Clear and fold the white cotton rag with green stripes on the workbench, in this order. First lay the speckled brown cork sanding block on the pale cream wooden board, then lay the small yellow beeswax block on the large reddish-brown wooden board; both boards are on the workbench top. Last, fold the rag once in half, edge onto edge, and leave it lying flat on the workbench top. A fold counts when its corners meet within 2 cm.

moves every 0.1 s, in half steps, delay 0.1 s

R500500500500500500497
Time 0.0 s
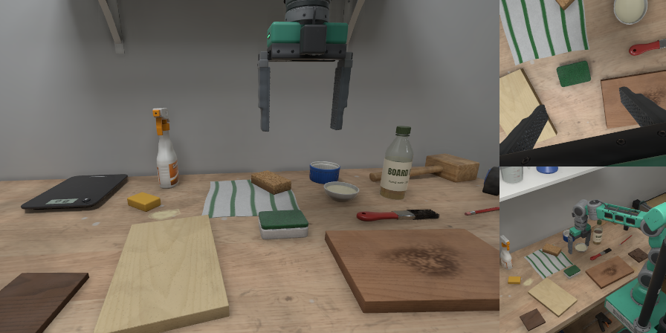C518 R520518353500600500600500510110e563435272

R500508515500496500500
R497520540502492501493
R495538573504486502500
R494550594505482503493
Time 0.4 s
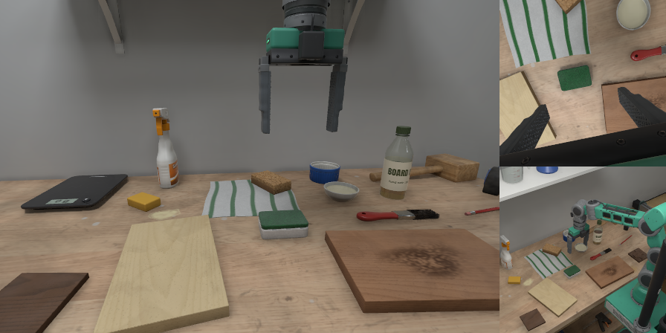C518 R520520358500600500599500513103e562435274

R493558605507478503500
R489560609509478504496
R486560610509476504500
R484558610509476504496
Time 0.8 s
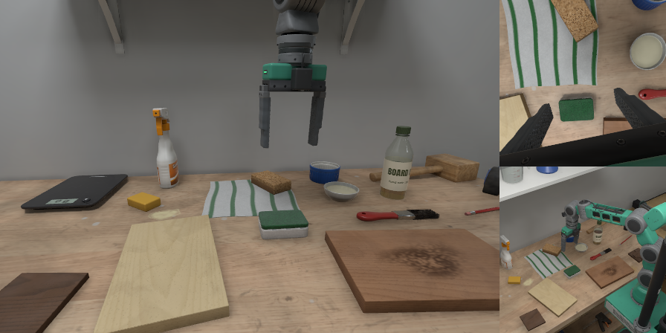C518 R519531377498600504596501527095e556441289

R486558610509476504500
R487558609510478502496
R489558609510478502500
R490558608510478502500
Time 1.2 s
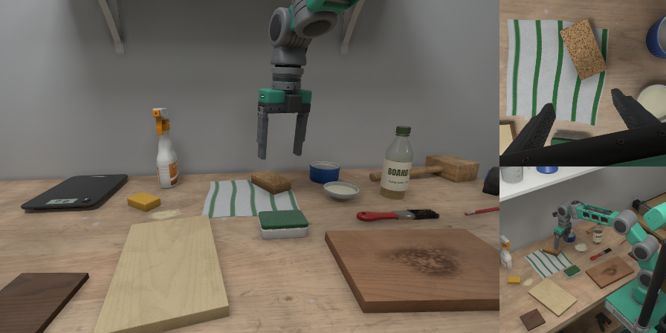C518 R517542398495600507591501541087e552452306

R491552595508480502500
R491542577508484502500
R493524548506490501500
R496510522505494503503
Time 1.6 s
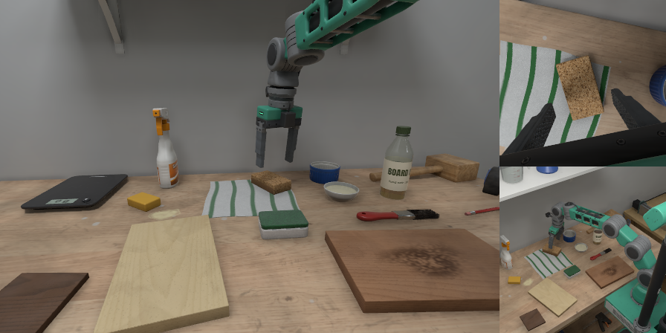C518 R515551415493599510585500552087e550467320

hold
R499498502502500501500
R500498500500502500494
hold
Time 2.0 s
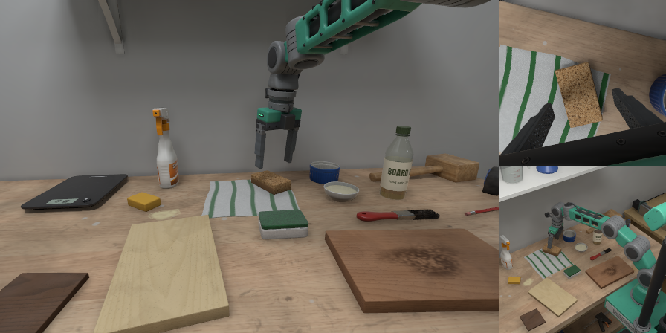C518 R515552416493599512585500553090e550469321

hold
R500500500500500500504
hold
hold
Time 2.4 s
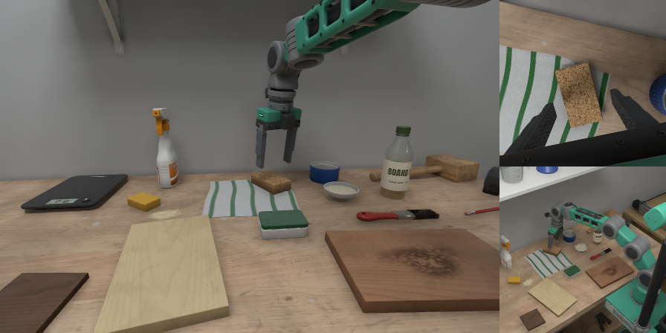C518 R515552416493599512585500553084e549469321

R497502501
R493520501500498500500
R488542503
R488560503500496500500
R492564503
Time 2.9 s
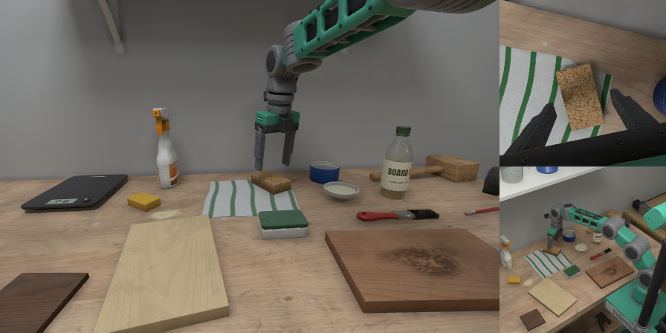C518 R514555417493599511584500554084e549471322

R497556503
R499542502
R499522502
hold
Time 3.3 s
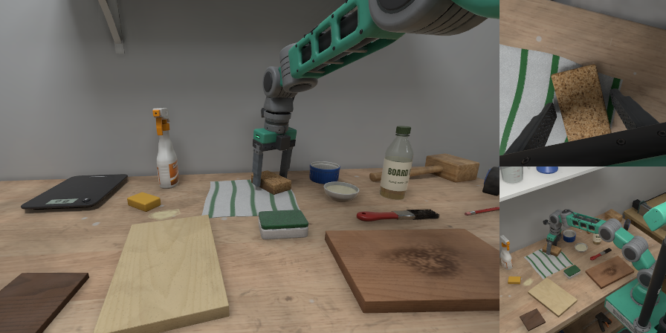C518 R513566417492599511584500555084e548475324

hold
R500500500502500501466
R500500500
R500500500500500500500
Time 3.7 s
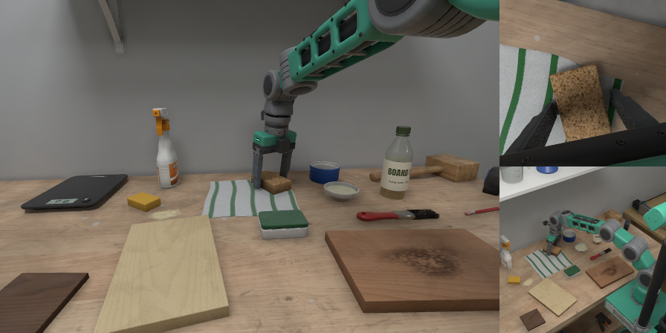C518 R513567417492599512584500555084e548476324

hold
hold
hold
hold
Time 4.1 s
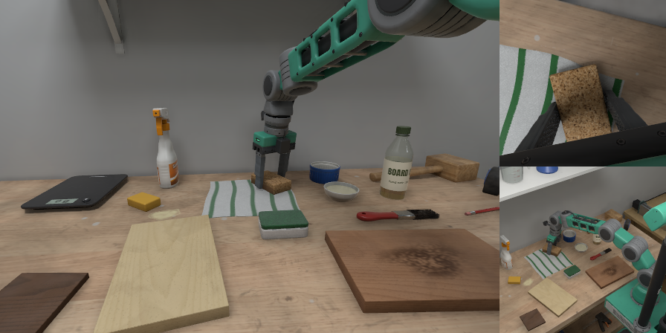C518 R513567417492599512584500555063e548476324

hold
R500496500
R500482500
R499464497
R497444492
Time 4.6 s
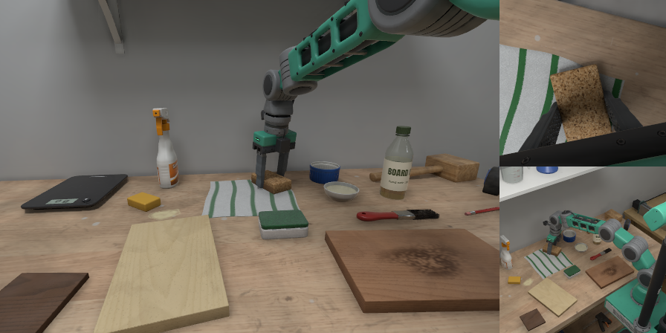C518 R513567417492599512584500555061e548475324

R495438487
R493446486
R495462487
R497482492
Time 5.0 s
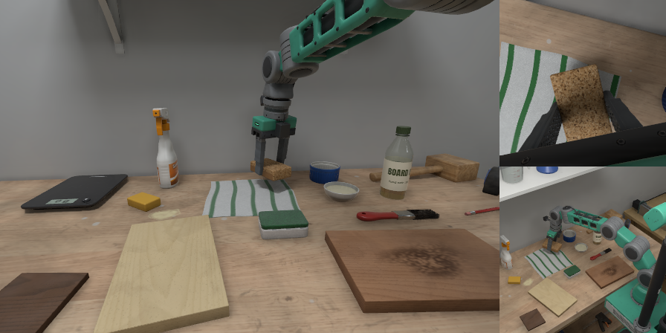C518 R512556415492599512584500555061e548470321

hold
hold
R500500500
hold
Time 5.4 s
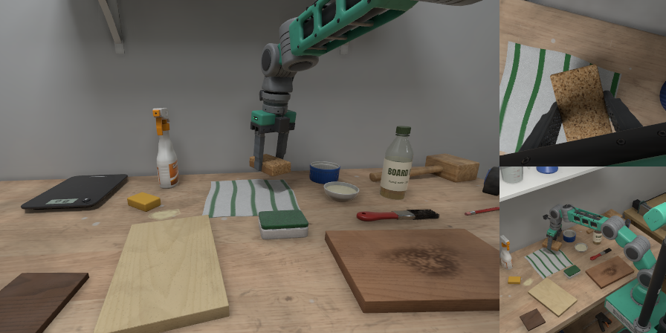C518 R511554414492599512584500555061e548469321

R493494486
R482486463
R465478433
R451480411
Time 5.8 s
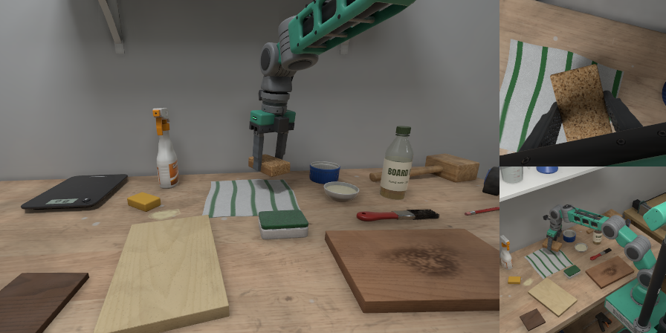C518 R510553412492599512584500554061e548466318

R444490397
R442496392
R442496387498502499500
R443498385
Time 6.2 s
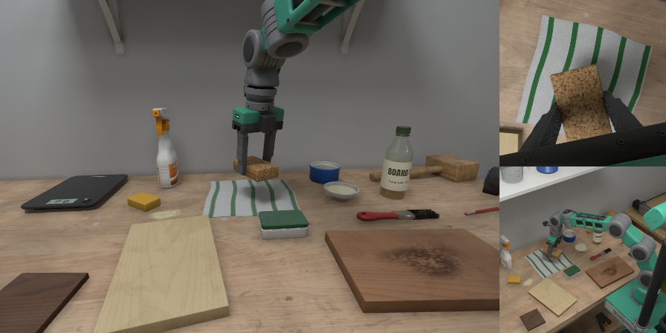C518 R500550394492599512584500554061e545455306

R441500385
R442500387
R440500391
R441500393
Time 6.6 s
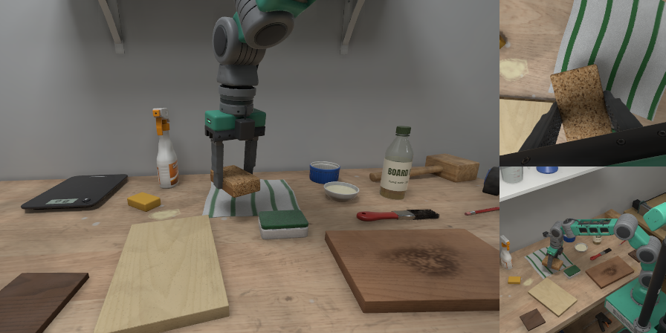C518 R488550372493599512584499554061e544448294

R440500393
R440496391
R442502392
R448514394499502502500
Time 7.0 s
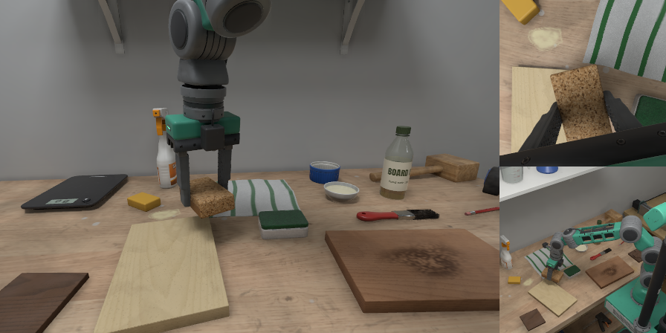C518 R477550352493599512584499554061e542445284

R455536411
R468554441
R482560472
R493552490
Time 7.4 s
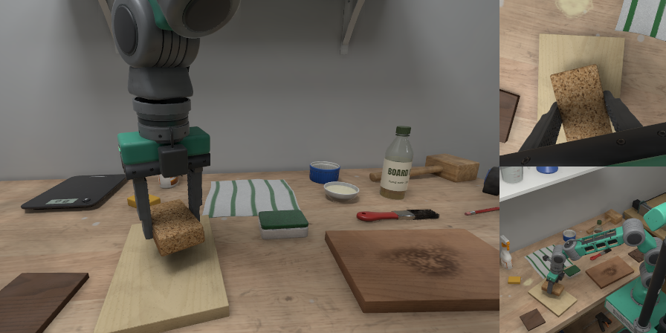C518 R468555335493599513585500553061e540445279

R499530497
R502512501500500500500
hold
hold
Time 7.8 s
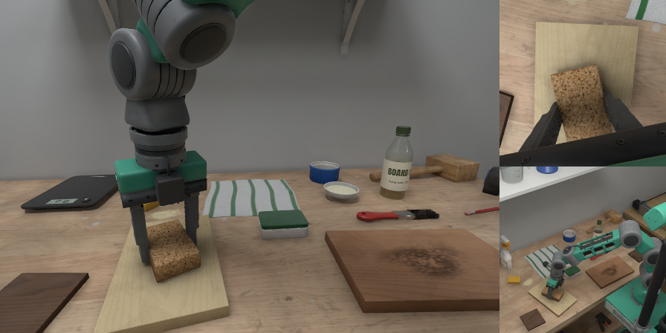C518 R467563334492599512585500553061e537447280

hold
R500500500500500500521
hold
hold
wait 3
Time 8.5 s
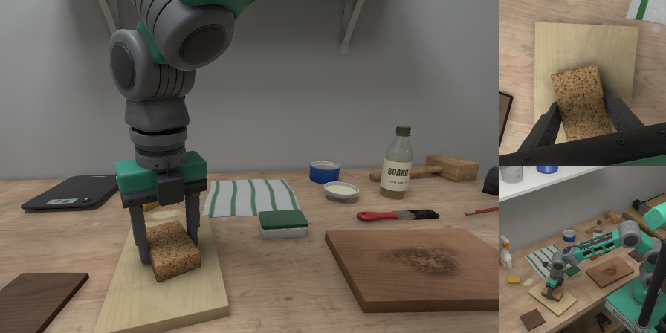C518 R467563334493599512585500553068e537447280

hold
hold
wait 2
R500472500
R497444503500498500503
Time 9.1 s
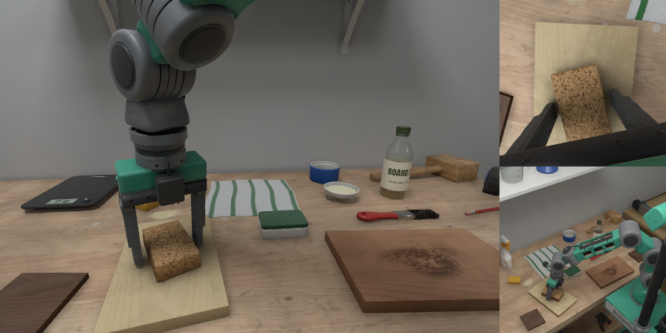C518 R467563334493599512585500553082e537447280

R484422526501492503500
R468424554502486505494
R452452584506480507500
R441480598507476508487
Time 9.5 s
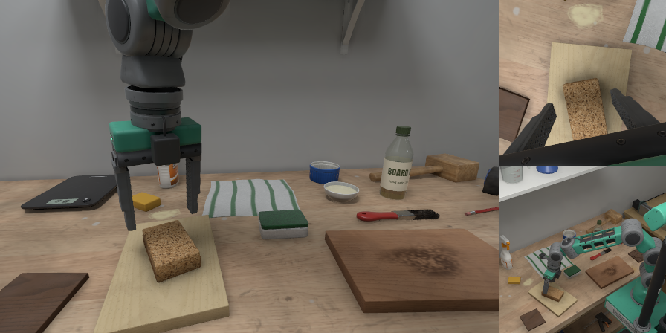C518 R463549340490599512582501558085e539445280

R438504606507474508500
R436510609508472510485
R436512609510472511500
R435512607510472511497
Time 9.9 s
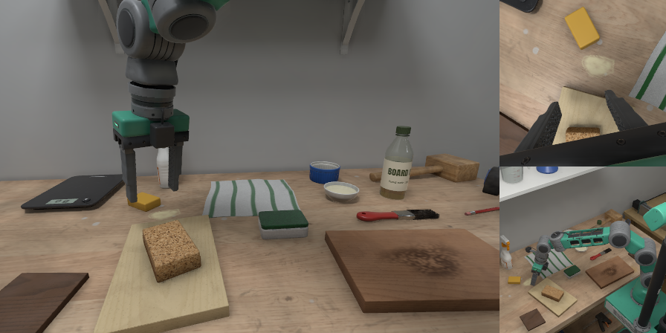C518 R452549360482597514570502571068e532452291

R432510608510474511500
R438510606511474510500
R447508590511478510500
R461506566507484508500
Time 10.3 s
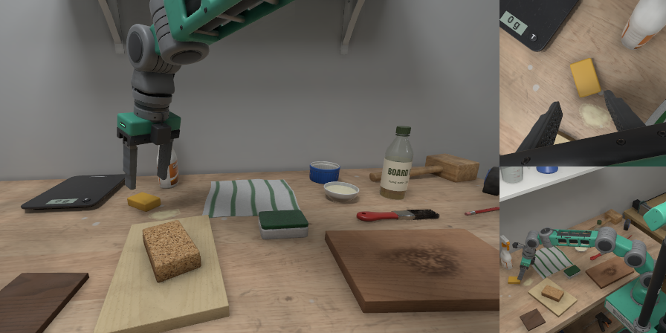C518 R440551380475595516557501582065e524467304

R477502536
R491500515503498503503
hold
hold
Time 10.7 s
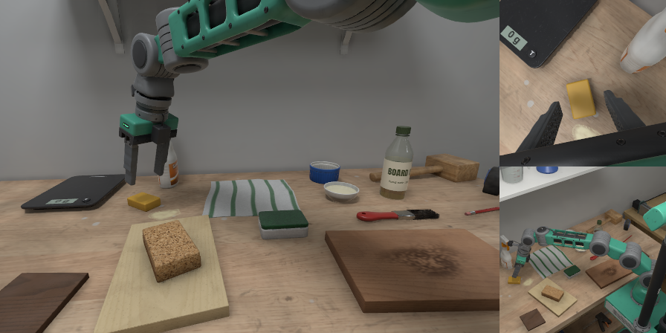C518 R436551387471594517552500585065e521476310

hold
R500500500500500500495
hold
hold
R500500500500500500505
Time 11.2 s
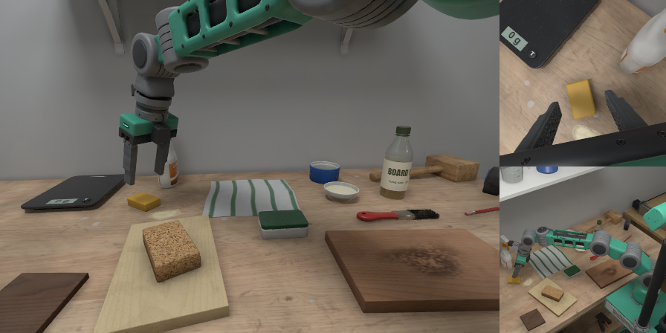C518 R436551387471594518552500585068e522476310

hold
hold
R491522500
R483544499
R480564500
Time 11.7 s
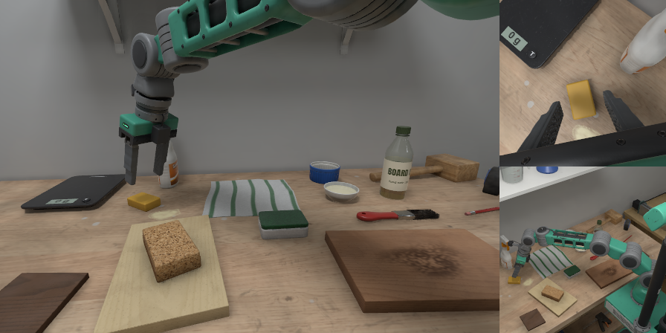C518 R436552387471594518552500585063e521476310

R485562500
R494554499502502501500
R498542499
R500524500
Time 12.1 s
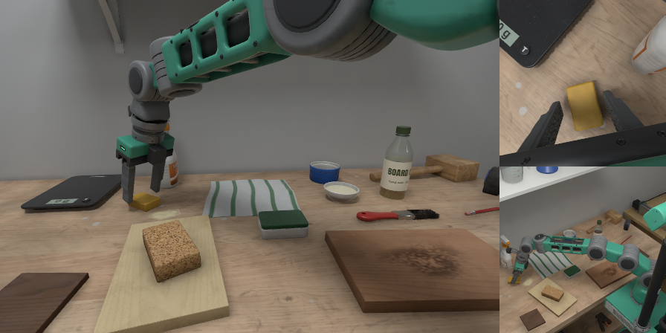C518 R433563387471594518553500585063e518483311

hold
R500502500
R500500500500500500470
hold
hold
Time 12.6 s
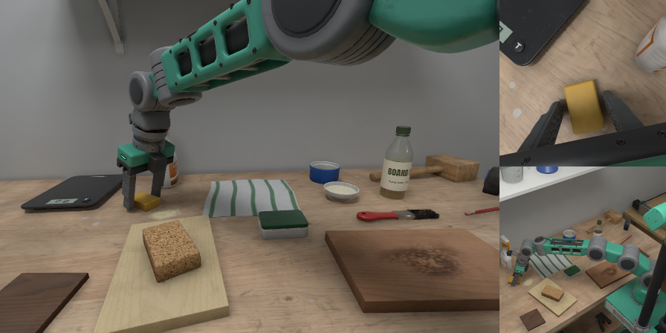C518 R433567387471594518553500585063e518484311

hold
hold
hold
hold
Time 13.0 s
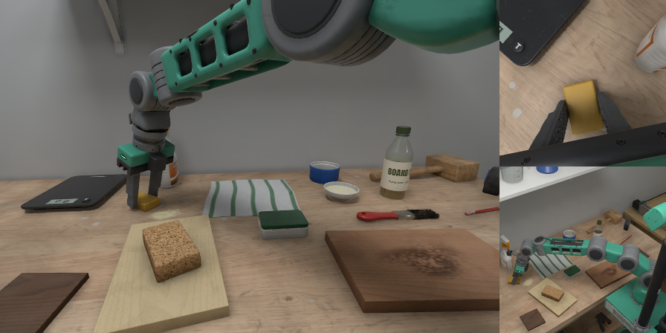C518 R433567387471594518553500585044e518484311

hold
R501498498
R500482500
R503464499
R508442497
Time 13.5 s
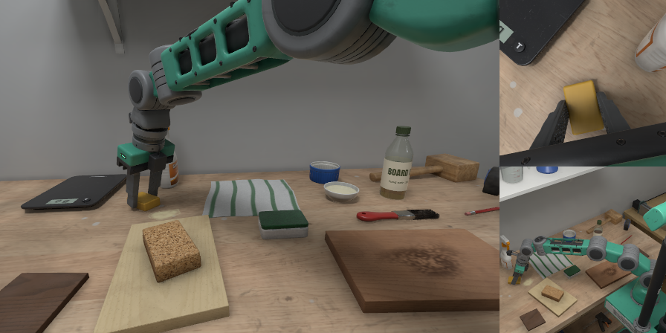C518 R433565387471594518553500585044e518483311

R517438492
R519444491
R519460493
R512478497
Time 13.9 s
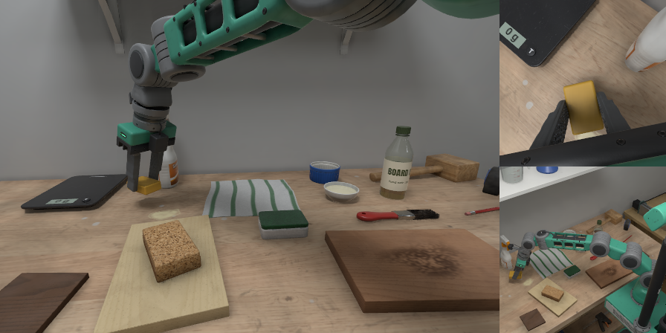C518 R436554385471594519553500585044e521476309

hold
hold
hold
R522490490
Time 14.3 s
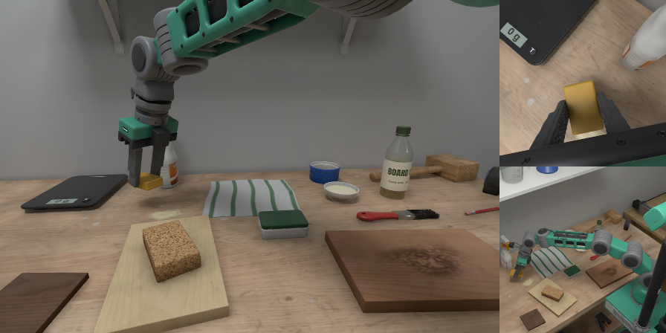C518 R437553385471594518553500585044e522474308

R548480478500498500500
R580476466500496500500
R599484458
R609496456498496499500
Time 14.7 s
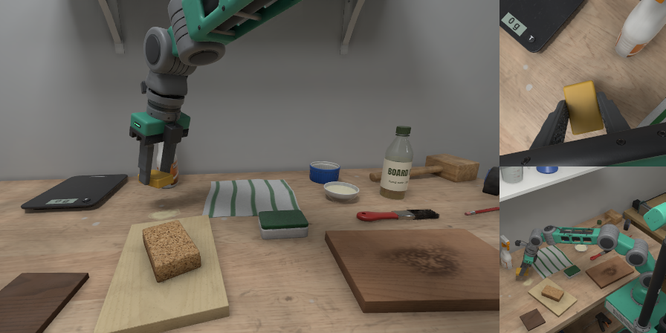C518 R447550381470594519552500586044e528465304

R611498456
R612500457498496499500
R609498456499496497500
R610498454499496497500
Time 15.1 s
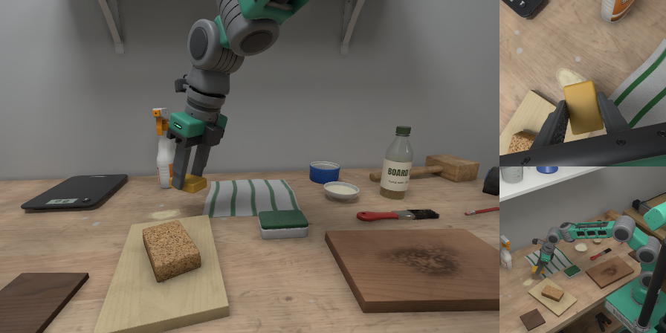C518 R467549372469593518550500587044e541451295

R610498454
R609500456496496498500
R611502456
R608502457498496499500
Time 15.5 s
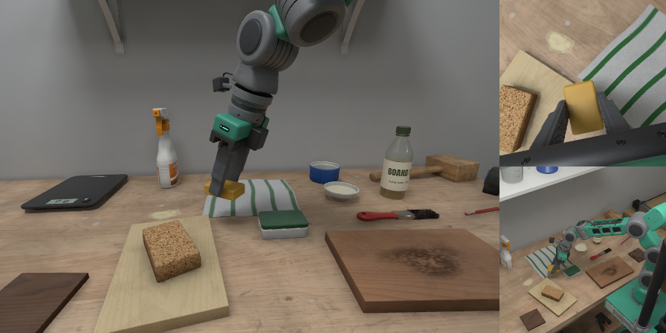C518 R488549363469594517548500588044e553443285

R609504456499496497500
R609502456499496497500
R608500457499496497500
R613498455
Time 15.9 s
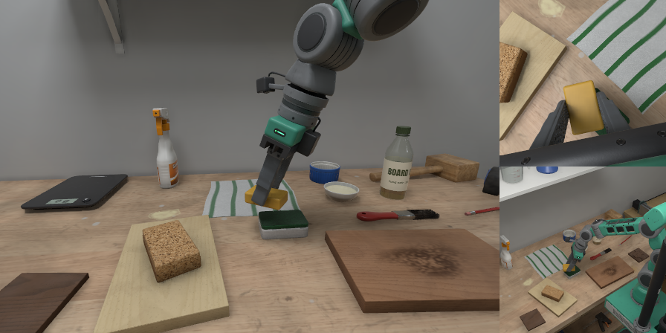C518 R508550355469594516546500589044e563438274

R614496454498496499500
R613498455498496499500
R610498458498496499500
R610500458499496497500
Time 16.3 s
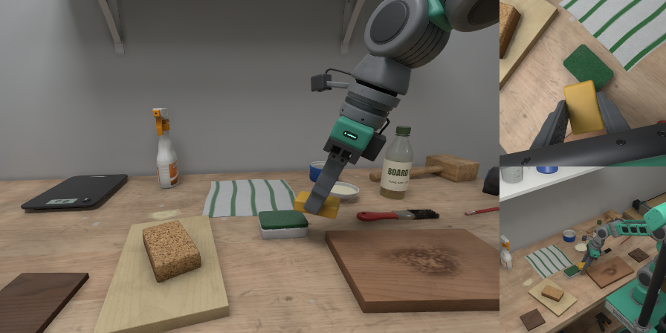C518 R529549346468594515544500590044e569437261

R610500458499496497500
R611500456
R610502458498496499500
R605514458
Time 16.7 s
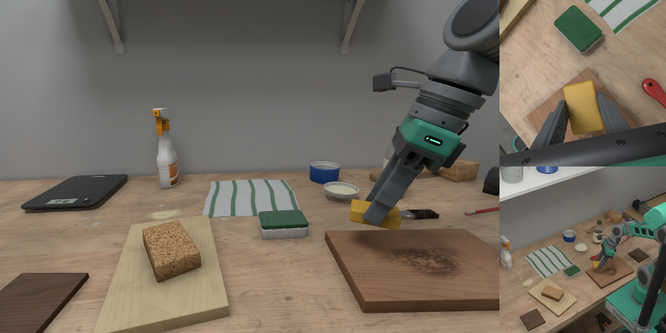C518 R549549337468594515542500591044e568437250

R595530462499496497500
R568548472
R540556485
R516550494
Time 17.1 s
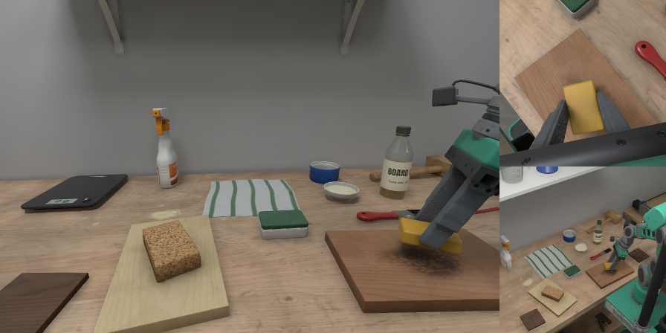C518 R565555330468594514540500592044e565438249

R507538499
R502518501
hold
hold
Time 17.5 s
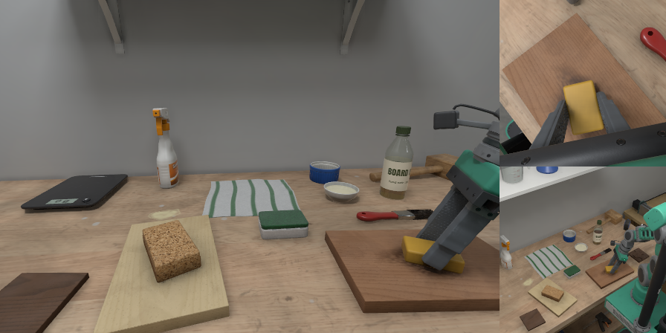C518 R566562330469594514540500592044e567438254

R500502500500500500521
hold
hold
hold
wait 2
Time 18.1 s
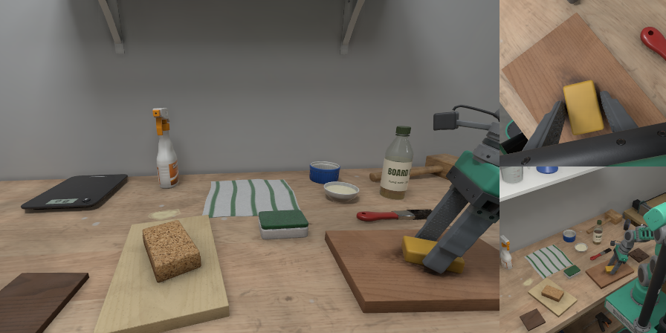C518 R566562330469594514540500592059e567438254

hold
hold
R502472501
R501444503
R491428514502492496503
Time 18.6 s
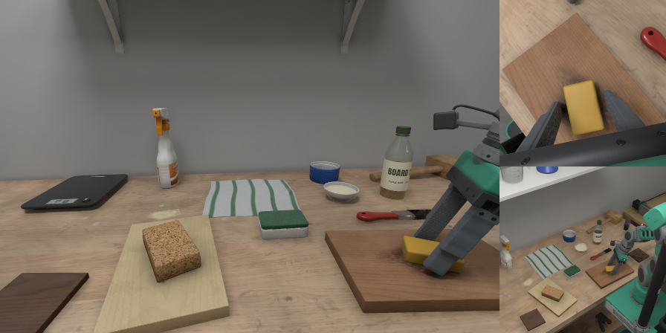C518 R566561330469594514540500592065e567438253

R477434525503482495494
R466458535503472488500
R458484538506466487488
R450500541507460485500
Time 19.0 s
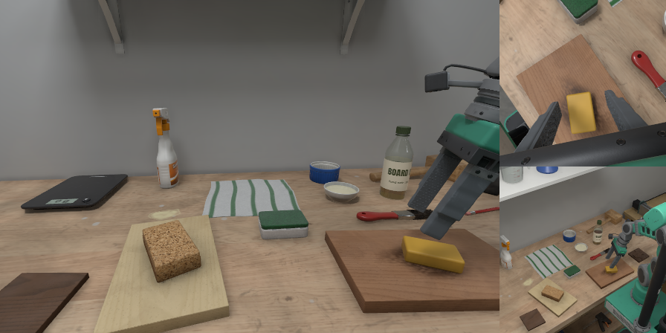C518 R563549334471595513531497595068e566437249

R449506544507460485490
R447508548507458485500
R447510548506460487496
R446510550504460486500
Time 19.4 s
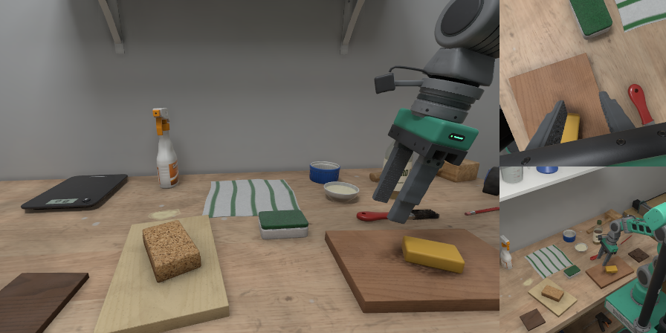C518 R554549342478597509504491600051e569437256

R446510550504460486495
R448508551504458486500
R449508549503458488496
R449510549503458488500
